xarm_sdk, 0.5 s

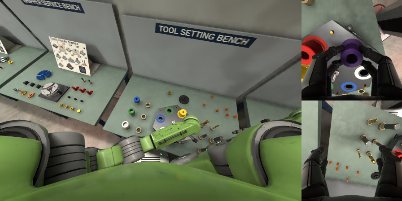R 208 -559 259, 0 0 -100, 0 100 0, 126, tips 18 -74 147, 18 74 147, -18 74 147, -18 -74 147. L 242 -203 107, 0 0 -100, -71 71 0, 31, tips 20 23 146, 18 -24 146, -18 -23 146, -18 23 146. Base. Head 0 60. Camera 97 -3 852, 50 0 -87, 0 -100 0
right.set_servo_cartesian([207.6, -559.1, 258.5, 180.0, -0.1, 180.0])
right.set_gripper_position(850)
right.move_thumb(18.4, -73.9, 146.7)
right.move_index(18.4, 73.7, 146.7)
right.move_middle(-18.4, 73.7, 146.7)
right.move_ring(-18.4, -73.7, 146.7)
left.set_servo_cartesian([241.8, -202.9, 106.7, -179.9, 0.0, -135.1])
left.set_gripper_position(206)
left.move_thumb(20.1, 22.6, 146.0)
left.move_index(18.4, -24.0, 146.1)
left.move_middle(-18.4, -22.8, 145.6)
left.move_ring(-18.4, 23.4, 145.7)
base.move(0.0, 0.0, 0.0)
head.move(-0.1, 60.0)

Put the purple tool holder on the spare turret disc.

right.set_servo_cartesian([207.8, -559.4, 258.4, 180.0, 0.0, 180.0])
right.move_index(18.4, 73.6, 146.7)
right.move_middle(-18.4, 73.6, 146.7)
left.set_servo_cartesian([241.6, -202.9, 107.1, -179.9, 0.0, -135.1])
left.set_gripper_position(218)
left.move_thumb(20.3, 24.2, 146.1)
left.move_index(18.4, -24.9, 146.0)
left.move_middle(-18.4, -23.8, 145.7)
left.move_ring(-18.4, 25.1, 145.8)
